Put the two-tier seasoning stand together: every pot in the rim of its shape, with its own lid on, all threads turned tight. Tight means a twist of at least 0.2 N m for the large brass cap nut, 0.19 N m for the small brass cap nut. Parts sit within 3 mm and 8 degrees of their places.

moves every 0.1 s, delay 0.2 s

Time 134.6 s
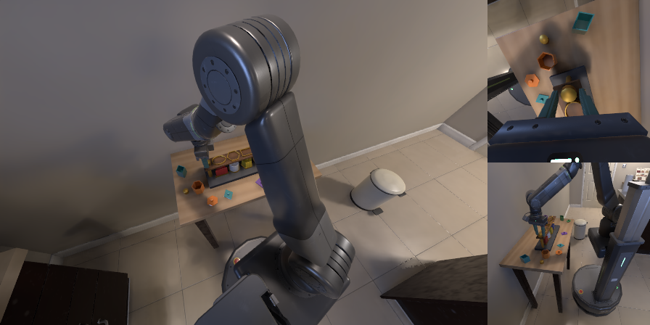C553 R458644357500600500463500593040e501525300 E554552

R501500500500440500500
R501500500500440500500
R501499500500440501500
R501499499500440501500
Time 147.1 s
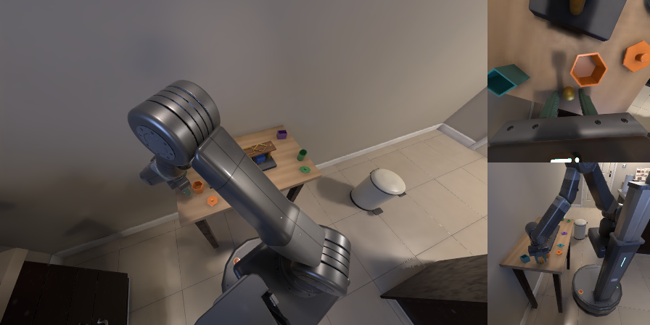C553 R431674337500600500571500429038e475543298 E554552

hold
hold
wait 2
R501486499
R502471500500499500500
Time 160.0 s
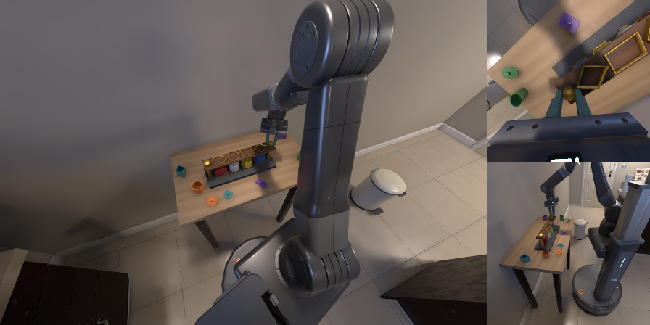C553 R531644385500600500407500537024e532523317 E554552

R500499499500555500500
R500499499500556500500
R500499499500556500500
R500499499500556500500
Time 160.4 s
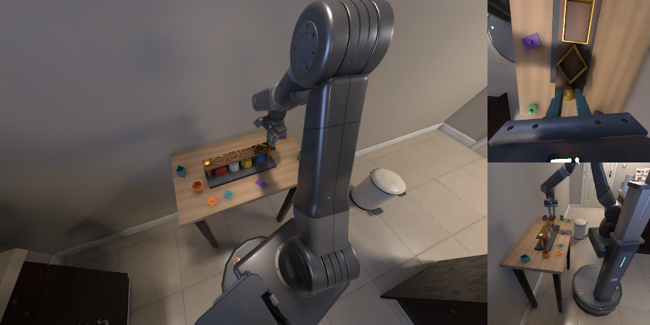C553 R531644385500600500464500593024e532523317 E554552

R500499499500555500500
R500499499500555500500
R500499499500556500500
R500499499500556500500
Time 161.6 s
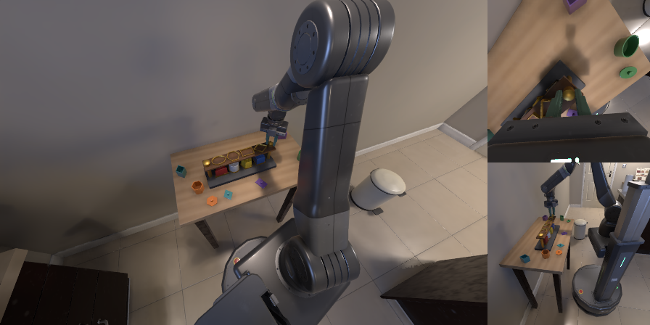C553 R531644385500600500586500449024e532523317 E554552

R500500498500556500500
R500500499500556500500
R500500499500555500500
R500500499500555500500
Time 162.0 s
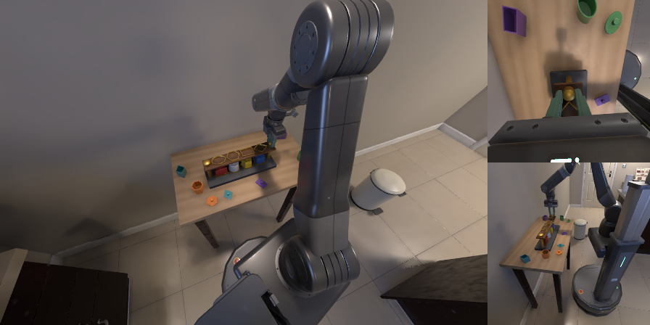C553 R531644386500600500521500402024e532523317 E554552

R500500499500556500500
R500500499500556500500
R500500499500556500500
R500500499500543500500
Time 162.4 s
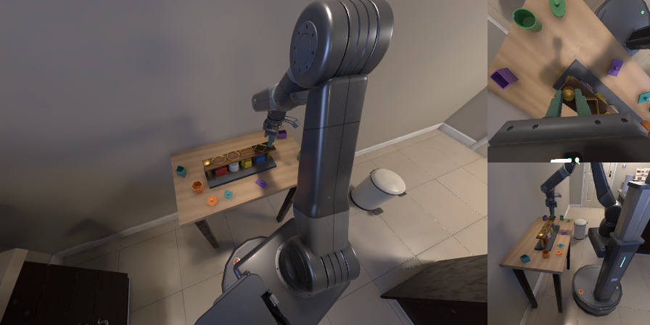C553 R531644386500600500443500418024e532523317 E554552

R500500499500521500500
hold
hold
R500500499500500500510
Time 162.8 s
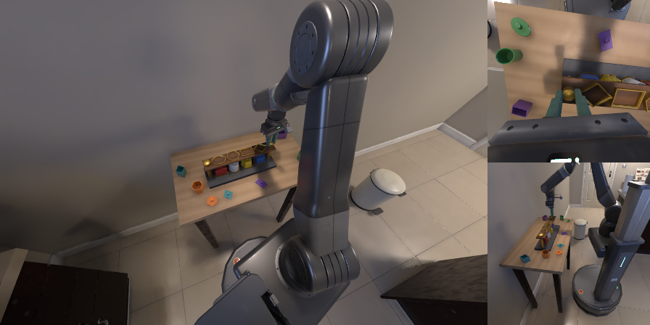C553 R531645386500600500416500446024e532523317 E554552

hold
hold
hold
R500499499500496500500
R500499499500476500500
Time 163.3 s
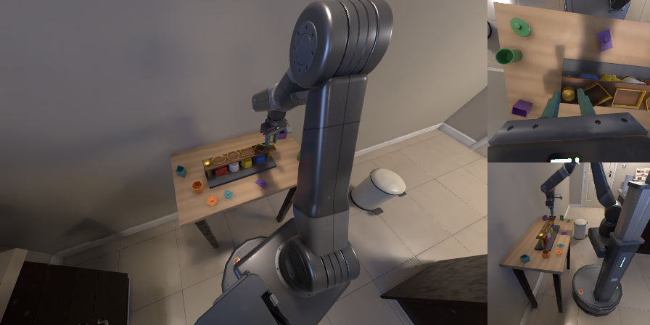C553 R531645385500600500416500446034e532523317 E554552

R501499499500453500500
R501499499500442501500
R501499499500441501500
R500499499500440500500
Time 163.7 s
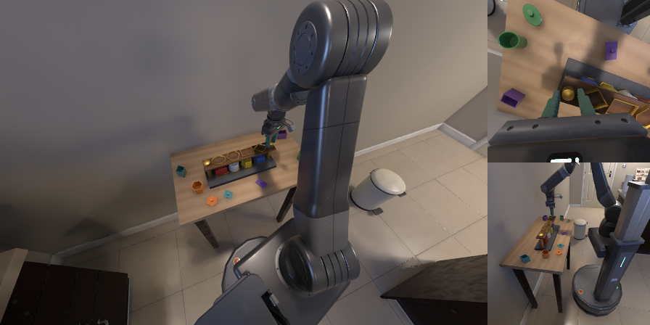C553 R531645385500600500449500414034e532523317 E554552

R500499499501440500500
R500499499500440500500
R501499499500440500500
R500500500500440500500
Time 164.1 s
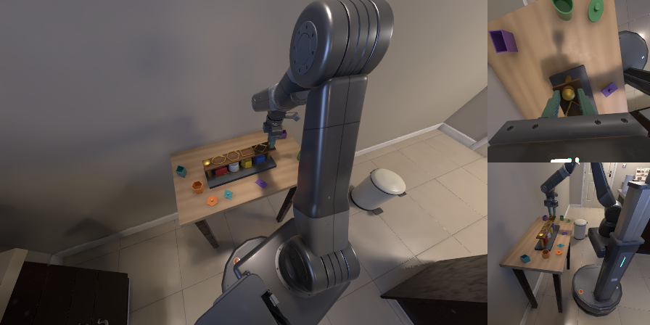C553 R531644385500600500534500406034e532523317 E554552

R501500499500440500500
R500499499500440500500
R500499499500441500500
R500499499500441500500
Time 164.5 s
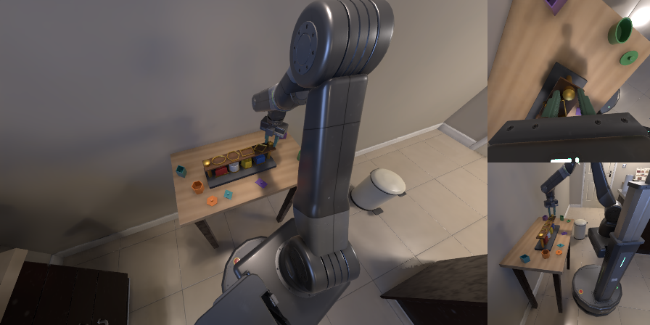C553 R531645385500600500594500467034e532523317 E554552

R501499499500440500500
R501499499500440500500
R501499500500440500500
R500500500500440500500
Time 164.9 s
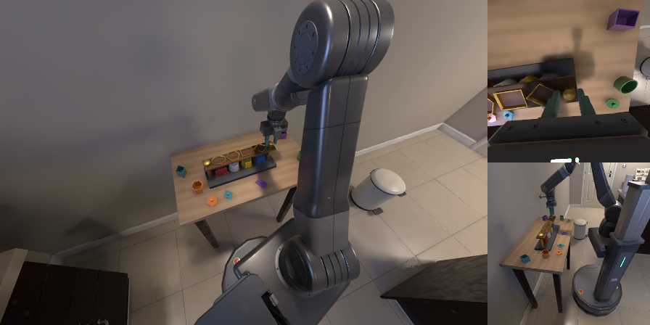C553 R531644385500600500585500552034e532523317 E554552

R500500499500440500500
R500499499500440500500
R501499499500440500500
R501499499500441500500
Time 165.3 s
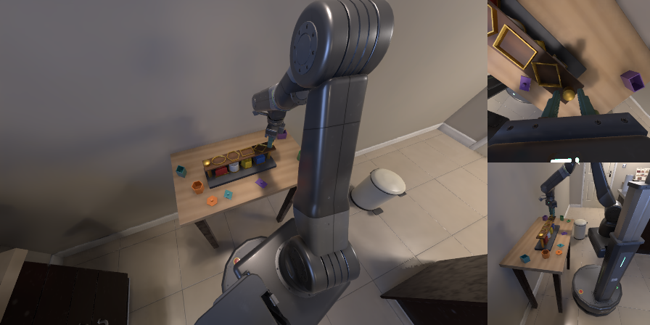C553 R531644385500600500514500599034e532523317 E554552

R500500499500441500500
R500499499501440500500
R500499499501440500500
R501499499500440500500
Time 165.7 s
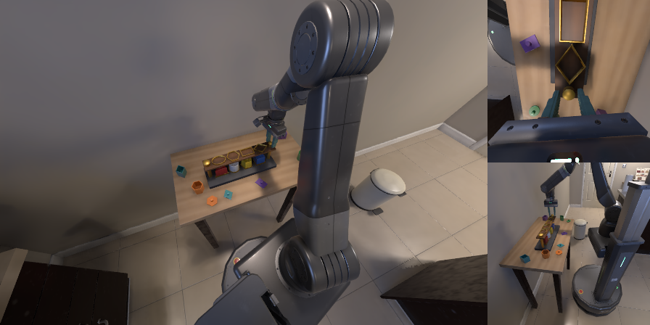C553 R531644386500600500432500574034e532523317 E554552

R501499499500444500466
R500500499500465500500
R500500499500487500500
hold
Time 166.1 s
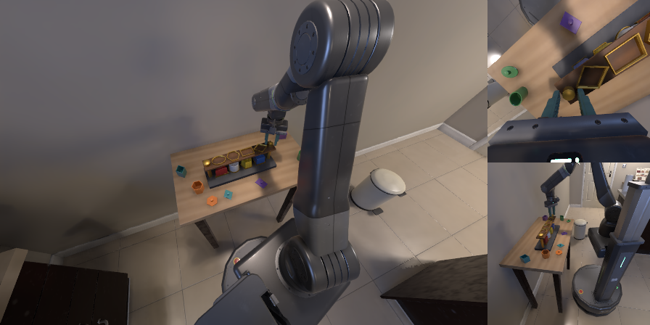C553 R531644385500600500400500500034e532523317 E554552

hold
R500499499
R500499499500504501500
R500499499500523501500
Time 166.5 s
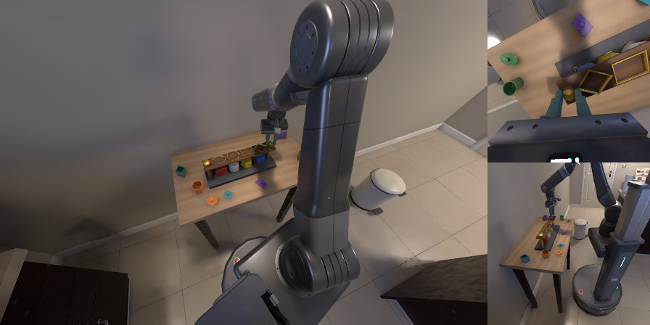C553 R531644385500600500400500495024e532523317 E554552

R500499499500543500500
R500499499500553500500
R500499499500556500500
R500499499500556500500
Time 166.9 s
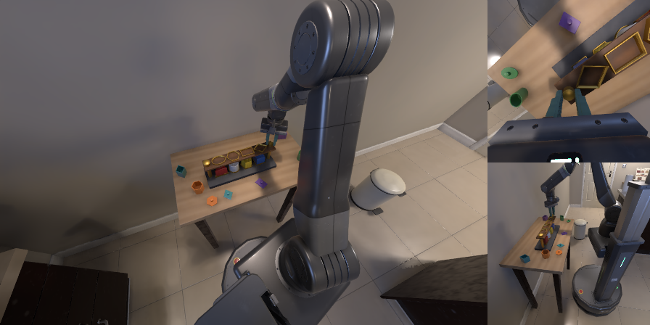C553 R531644385500600500407500537023e532523317 E554552

R500499499500555500500
R500499499500555500500
R500499499500556500500
R500499499500556500500
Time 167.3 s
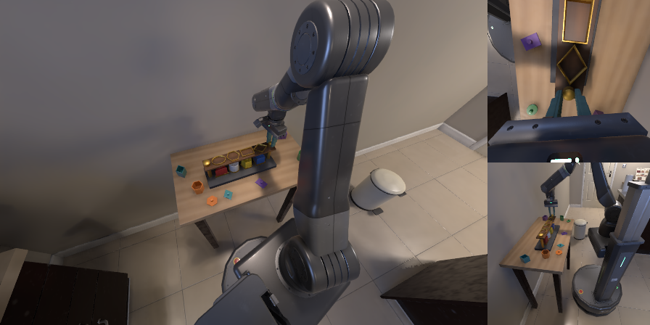C553 R531644385500600500464500593023e532523317 E554552

R500499499500556500500
R500499499500555500500
R500499499500555500500
R500499498500556500500
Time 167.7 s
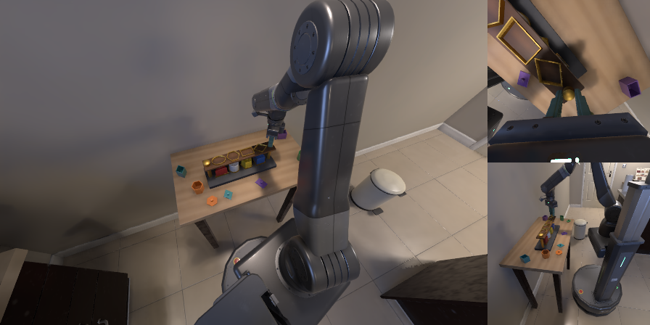C553 R531644386500600500544500590023e532523317 E554552

R500499498500556500500
R500500498500556500500
R500500498500555500500
R500500498500555500500
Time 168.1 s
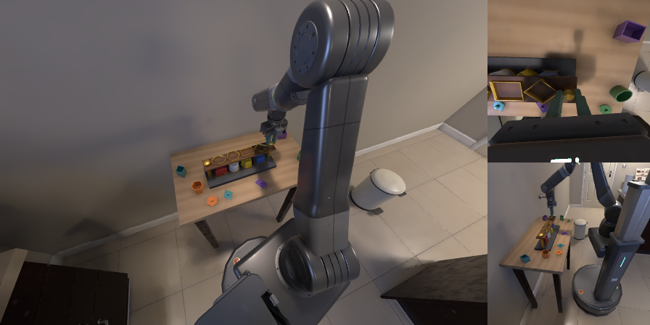C553 R531644385500600500596500529023e532523317 E554552

R500500498500556500500
R500500498500556500500
R500500498500556500500
R500500498500555500500
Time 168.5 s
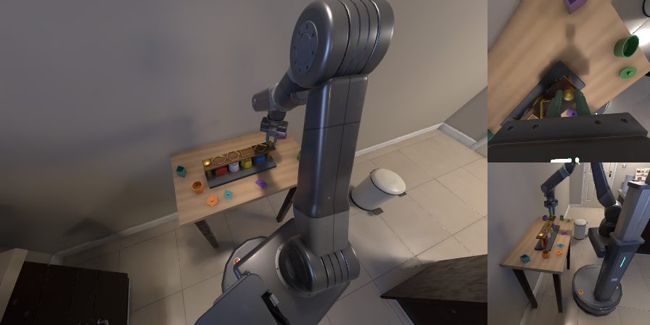C553 R531644386500600500586500449023e532523317 E554552

R500500498500555500500
R500500499500556500500
R500500499500556501500
R500500499500556500500
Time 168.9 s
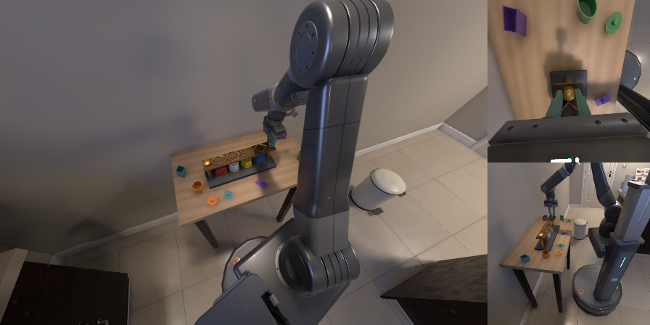C553 R531644385500600500522500402023e532523317 E554552

R500500499500555500500
R500500499500555500500
R500500499500552500500
R500500499500533500500
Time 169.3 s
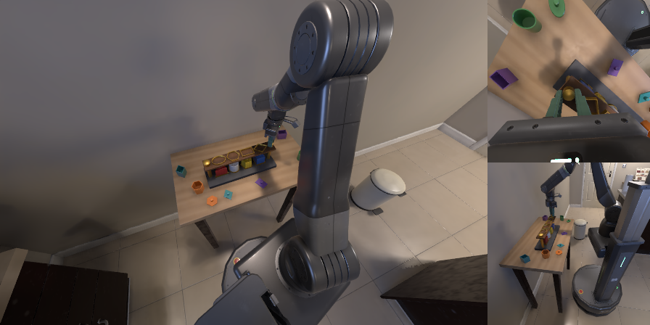C553 R532644386500600500443500418023e532523317 E554552

R500500499500512500500
hold
hold
R500500499500500500510
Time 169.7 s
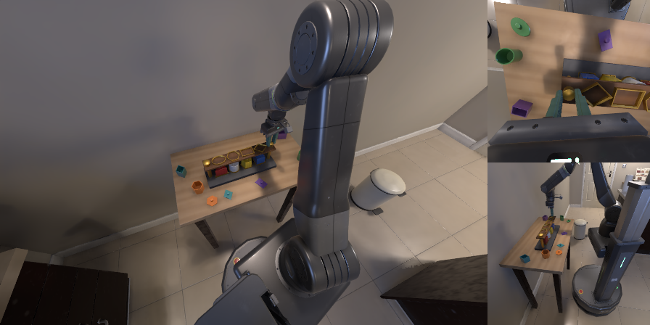C553 R531645386500600500416500446023e532523317 E554552

hold
hold
hold
hold
hold
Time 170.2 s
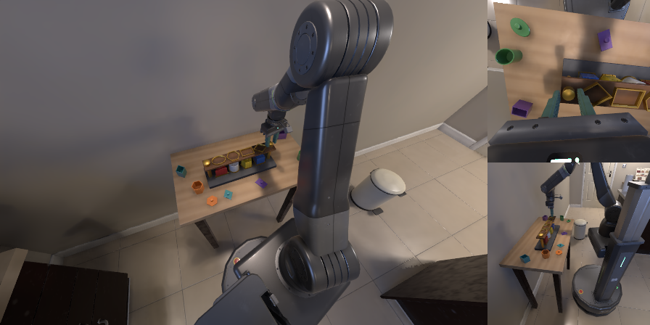C553 R531645385500600500416500446033e532523317 E554552

R500499499501497500500
R500499499501478500500
R500499499500458500500
R501499499500449500500
R501499499500448500500
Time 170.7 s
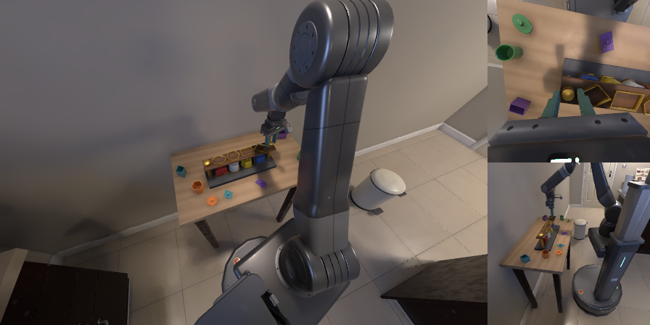C553 R531645385500600500429500429033e532523317 E554552

R501499499500447500500
R500499500500447500500
R500500500500447500500
R500500499500447500500
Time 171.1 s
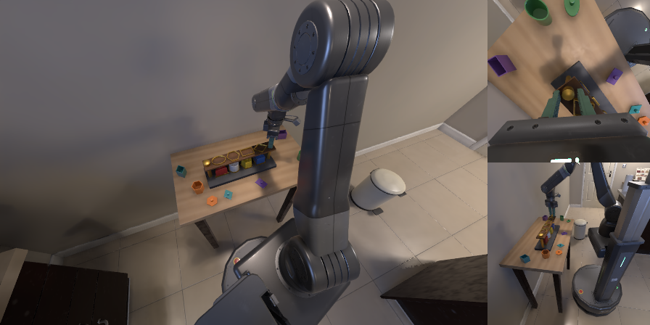C553 R531644385500600500500500400033e532523317 E554552

R501500499500447500500
R501499499500447500500
R500499499500447500500
R500499499500447500500
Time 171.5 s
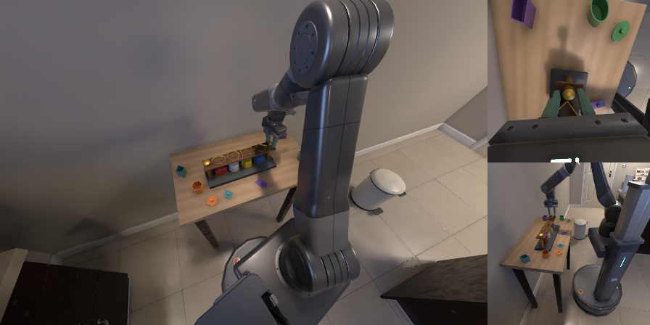C553 R531645386500600500570500429033e532523317 E554552

R500499499500447500500
R501500499500447500500
R501500499500447500500
R501500499500451500467
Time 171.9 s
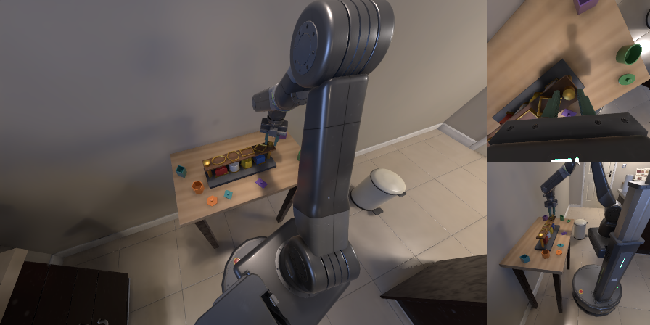C553 R531644385500600500600500500033e532523317 E554552

R500499499500469500500
hold
R500499499500498500500
hold
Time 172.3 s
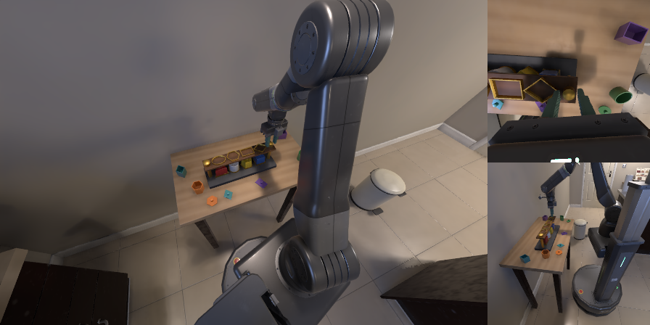C553 R531645385500600500585500553032e532523317 E554552

hold
R500499499500504500500
R500499499500523500500
R500499499500544500500
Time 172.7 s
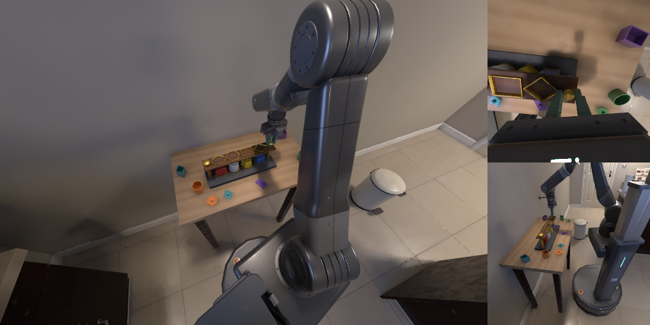C553 R531645385500600500584500554024e532523317 E554552

R500499499500555500500
R500499499500556500500
R500500499500556500500
R500500499500557500500
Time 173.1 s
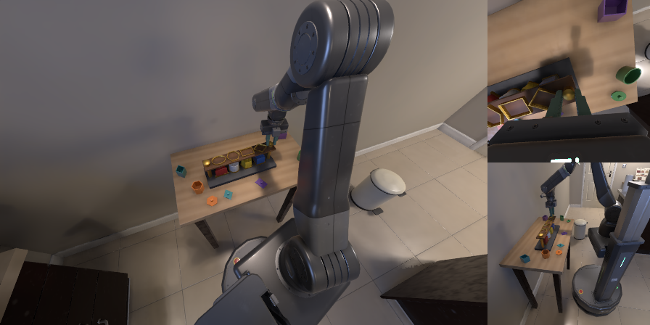C553 R531645385500600500600500492024e532523317 E554552

R500500499500557500500
R500500499500555500500
R500500499500549500500
R500500499500542500500
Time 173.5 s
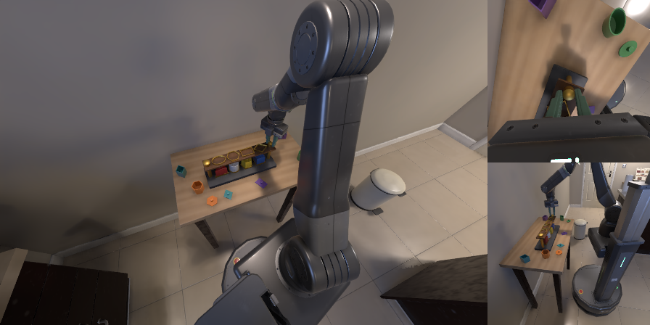C553 R531645386500600500561500421024e532523317 E554552

R500499499500539500500
R500499499500539500500
R501499499500539500500
R501500499500538500500
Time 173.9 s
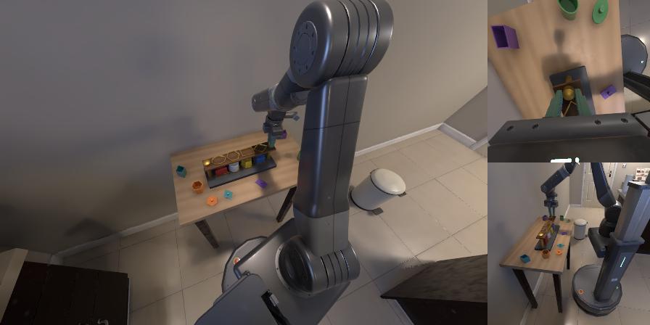C553 R531645385500600500504500400025e532523317 E554552

R501500499500538500500
R500500499500536500500
R501500499500523500500
R501500498500509500500
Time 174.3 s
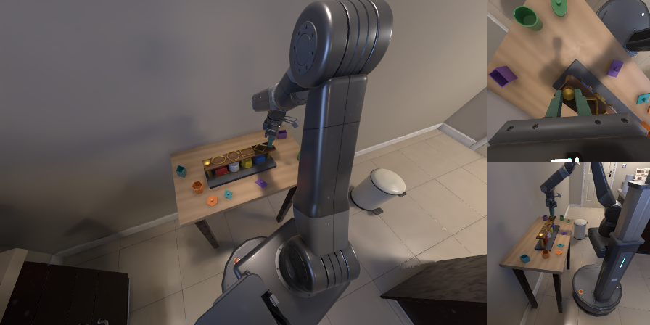C553 R531645386500600500451500413025e532523317 E554552

hold
hold
R500500498500500500510
hold
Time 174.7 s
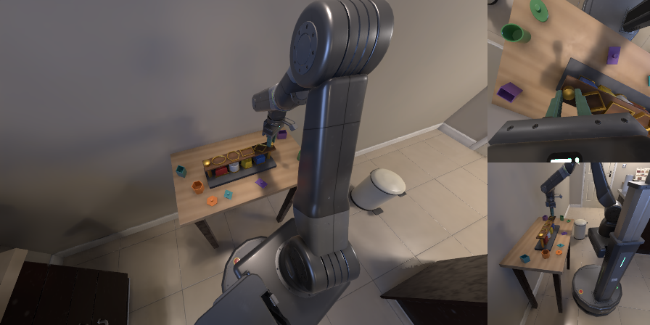C553 R531645385500600500439500421024e532523317 E554552

hold
hold
R501498501500499500500
R503488504500494500500
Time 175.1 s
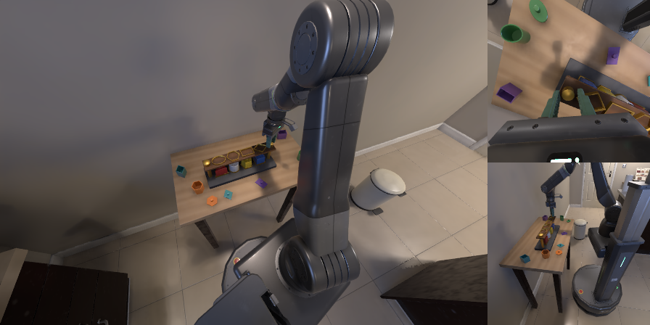C553 R531645385500600500439500421034e532523317 E554552

R506479509500486500500
R511481517500472500500
R515490526500460500534
R517500530500455500500
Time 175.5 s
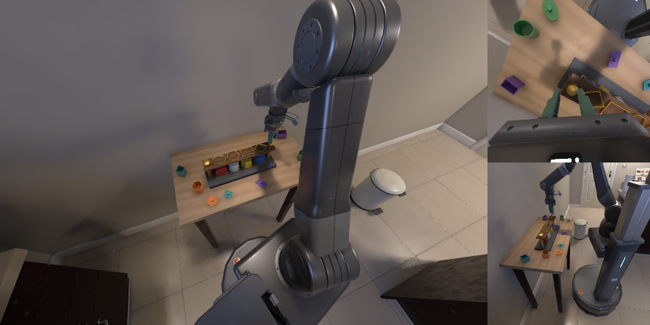C553 R534638390500600500458500409034e534523317 E554552

R517506530500453500500
R517509529500453500500
R517512529501453500500
R517516529501454500500
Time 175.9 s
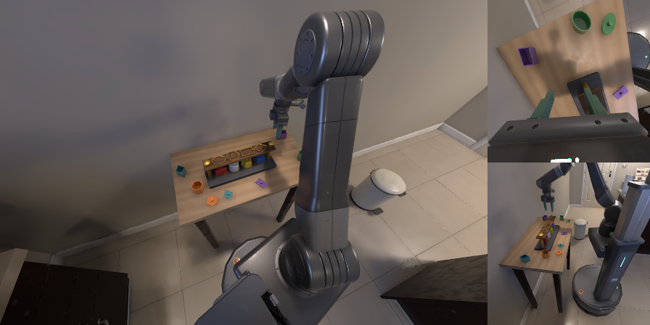C553 R541640403500600499525499403068e536529327 E554552

R517518530500454500500
R517520530500453500500
R517523529501453500500
R517526529501454500500
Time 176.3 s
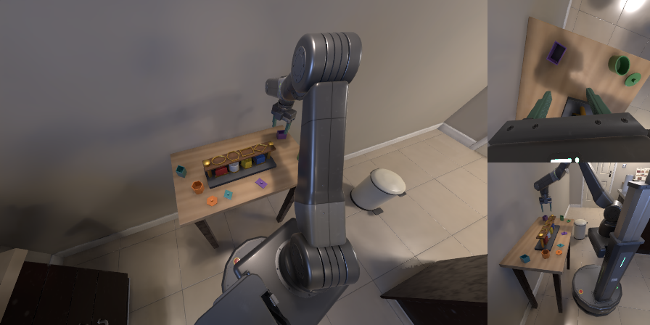C553 R548648416500600499581500441068e539539338 E554552

R516527528501456500500
R513525523500463500500
R509521516500473500500
R505512508501485500500
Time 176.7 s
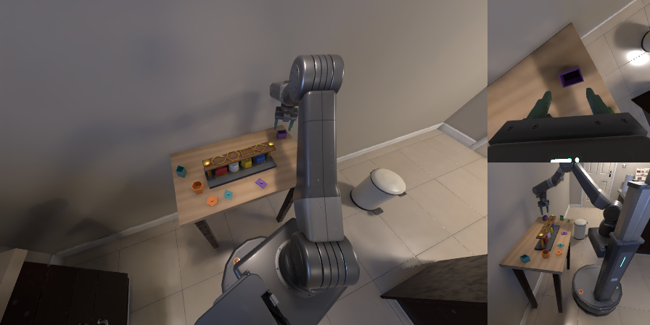C553 R554660428500600499600500500068e542552350 E554552

hold
hold
hold
hold
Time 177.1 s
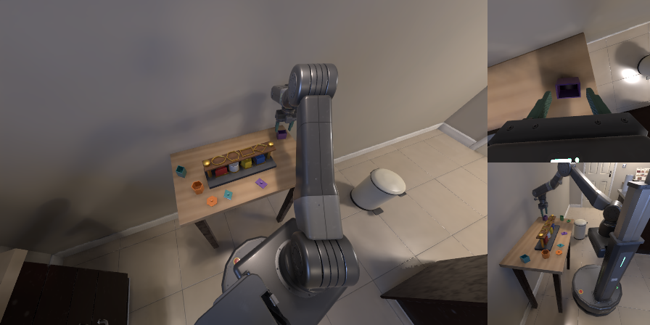C553 R556663430500600500599500514068e543555352 E554552

hold
R499505499
R499511500
R499515500
R500514499
R500511498
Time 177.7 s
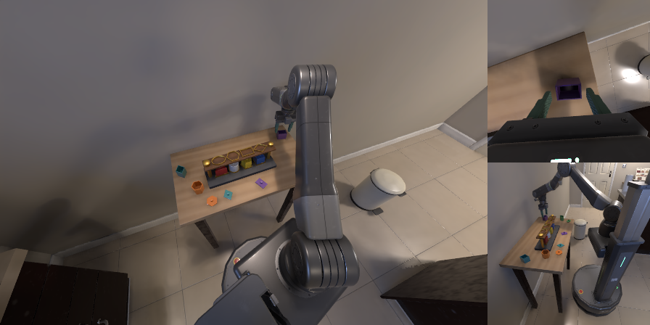C553 R555666431500600500599500513068e543558353 E554552

R500507499
R500503499
hold
R500499498500500499474
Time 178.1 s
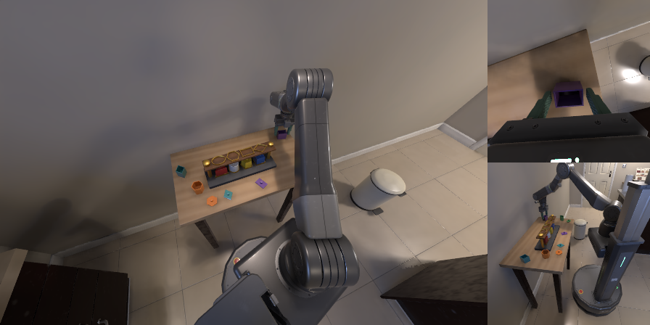C553 R555671430500600500599500513068e543560355 E554552

hold
R499499499500500500500
hold
hold
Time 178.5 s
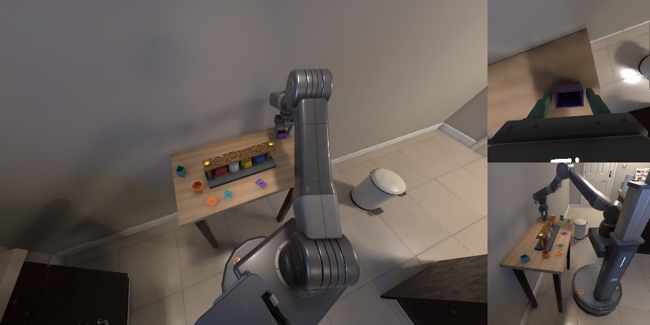C553 R555671430500600500599500513054e542560355 E554552

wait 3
R497488495
R491477489500499500500
R481467479500497500500
R473463470500496500500
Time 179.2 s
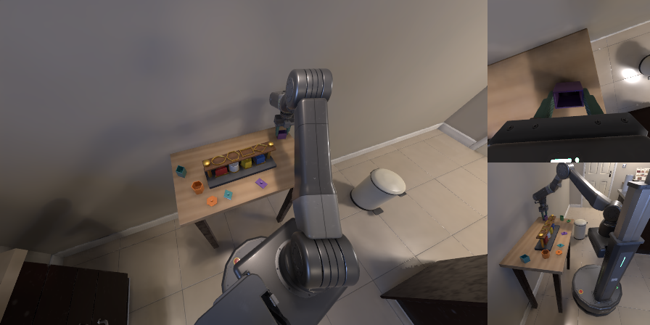C553 R554668429500600500599500513051e542556352 E554552

R468461466500496500500
R466462463500496500500
R465465462499495500500
R464467461499495500500
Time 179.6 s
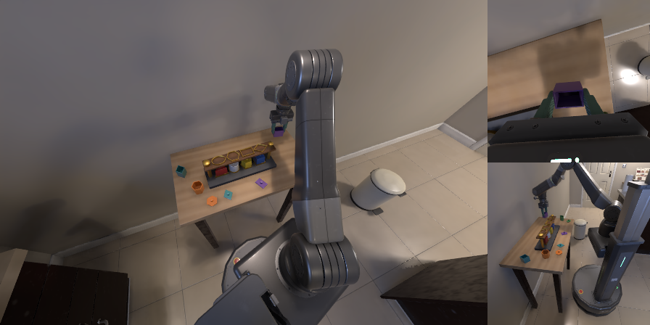C553 R543653417500600500598500519051e536540338 E554552

R463470460499495500500
R463472459500495500500
R462477458500495501500
R461481457499495501500
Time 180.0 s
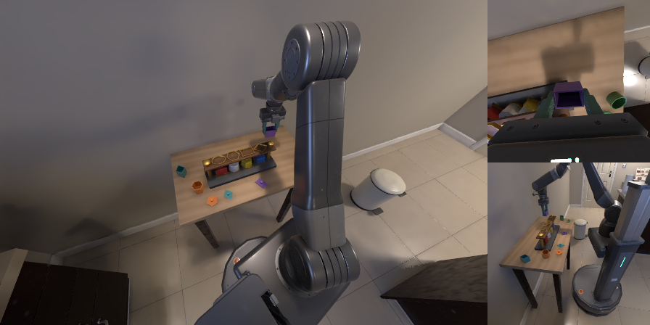C553 R528640401501600500597499526051e530527322 E554552

R460489456499494500500
R460497458500494500500
R468506466500496501500
R478511475499497501500
